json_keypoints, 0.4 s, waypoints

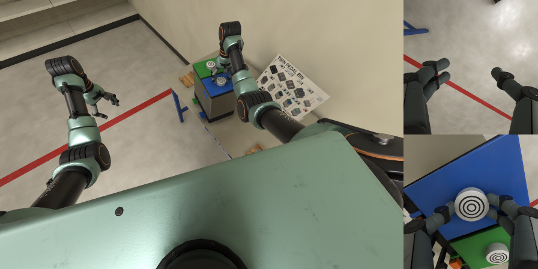R 642 -280 314, 0 0 -100, 26 97 0, 42, tips 0 -30 145, 12 30 146, -12 29 146. L 609 313 310, 0 0 -100, -82 57 0, 64, tips 0 41 145, 12 -40 147, -12 -40 147. Base. Camera 114 -16 862, 40 -11 -91, -27 -96 0
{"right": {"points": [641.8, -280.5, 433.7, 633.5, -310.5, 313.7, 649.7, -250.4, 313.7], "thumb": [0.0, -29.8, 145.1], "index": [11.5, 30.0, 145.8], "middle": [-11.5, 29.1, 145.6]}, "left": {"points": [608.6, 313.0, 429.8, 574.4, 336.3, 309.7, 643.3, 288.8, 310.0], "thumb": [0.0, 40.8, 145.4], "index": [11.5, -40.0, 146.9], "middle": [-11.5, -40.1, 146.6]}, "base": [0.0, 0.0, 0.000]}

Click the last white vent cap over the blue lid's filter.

{"right": {"points": [641.5, -280.5, 429.1, 635.2, -303.5, 309.1, 647.6, -257.3, 309.1], "thumb": [0.0, -8.2, 138.3], "index": [11.5, 13.9, 141.8], "middle": [-11.5, 12.6, 141.2]}, "left": {"points": [607.9, 312.5, 424.9, 573.5, 336.0, 304.8, 642.7, 288.3, 305.0], "thumb": [0.0, 41.6, 145.4], "index": [11.5, -39.9, 146.9], "middle": [-11.5, -39.4, 146.8]}, "base": [0.2, 0.0, 0.000]}
